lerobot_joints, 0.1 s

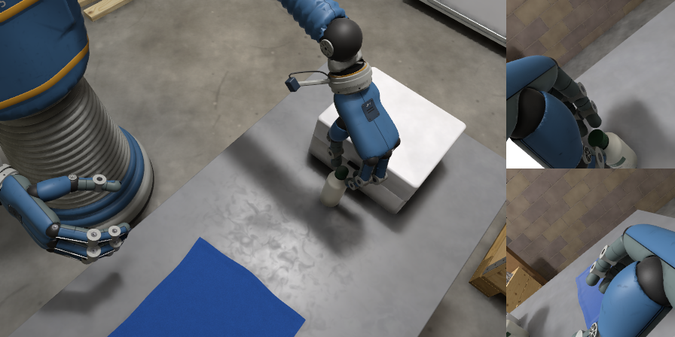R joints 113 30 22 124 -26 65 43, 697 -124 166, 47 81 -34, 87 -50 0, 84, tips 26 20 198, 37 130 200, 7 130 199, -22 131 194. L joints 97 19 56 34 -59 -42 1, 1006 319 157, -1 0 -100, -99 16 1, 33, tips 27 -44 198, 42 -104 200, 11 -102 199, -18 -66 101. Torso joints 305. Camera 1142 -228 993, -31 40 -86, 74 67 5
{"right_j1.pos": 112.8, "right_j2.pos": 30.3, "right_j3.pos": 21.9, "right_j4.pos": 123.6, "right_j5.pos": -26.0, "right_j6.pos": 65.3, "right_j7.pos": 43.3, "right_grip.pos": 55, "right_thumb_x.pos": 26.1, "right_thumb_y.pos": 19.9, "right_thumb_z.pos": 197.7, "right_index_x.pos": 37.1, "right_index_y.pos": 130.4, "right_index_z.pos": 199.8, "right_middle_x.pos": 7.0, "right_middle_y.pos": 130.0, "right_middle_z.pos": 199.1, "right_ring_x.pos": -22.2, "right_ring_y.pos": 131.0, "right_ring_z.pos": 193.6, "left_j1.pos": 97.4, "left_j2.pos": 18.8, "left_j3.pos": 55.6, "left_j4.pos": 33.5, "left_j5.pos": -59.1, "left_j6.pos": -41.9, "left_j7.pos": 0.5, "left_grip.pos": 22, "left_thumb_x.pos": 27.3, "left_thumb_y.pos": -43.5, "left_thumb_z.pos": 197.8, "left_index_x.pos": 41.5, "left_index_y.pos": -103.9, "left_index_z.pos": 199.6, "left_middle_x.pos": 11.0, "left_middle_y.pos": -101.8, "left_middle_z.pos": 198.8, "left_ring_x.pos": -18.3, "left_ring_y.pos": -65.8, "left_ring_z.pos": 101.3, "t1.pos": 305.2}

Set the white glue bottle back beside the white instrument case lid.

{"right_j1.pos": 112.8, "right_j2.pos": 30.3, "right_j3.pos": 21.9, "right_j4.pos": 123.6, "right_j5.pos": -26.0, "right_j6.pos": 65.3, "right_j7.pos": 43.3, "right_grip.pos": 55, "right_thumb_x.pos": 26.3, "right_thumb_y.pos": 19.2, "right_thumb_z.pos": 197.7, "right_index_x.pos": 37.1, "right_index_y.pos": 130.3, "right_index_z.pos": 199.5, "right_middle_x.pos": 7.1, "right_middle_y.pos": 130.1, "right_middle_z.pos": 199.1, "right_ring_x.pos": -22.2, "right_ring_y.pos": 131.2, "right_ring_z.pos": 193.6, "left_j1.pos": 97.9, "left_j2.pos": 18.9, "left_j3.pos": 55.5, "left_j4.pos": 33.8, "left_j5.pos": -59.1, "left_j6.pos": -42.3, "left_j7.pos": 0.7, "left_grip.pos": 34, "left_thumb_x.pos": 26.2, "left_thumb_y.pos": -32.5, "left_thumb_z.pos": 197.9, "left_index_x.pos": 41.5, "left_index_y.pos": -116.9, "left_index_z.pos": 199.6, "left_middle_x.pos": 11.0, "left_middle_y.pos": -116.8, "left_middle_z.pos": 199.8, "left_ring_x.pos": -18.4, "left_ring_y.pos": -64.5, "left_ring_z.pos": 105.5, "t1.pos": 305.2}
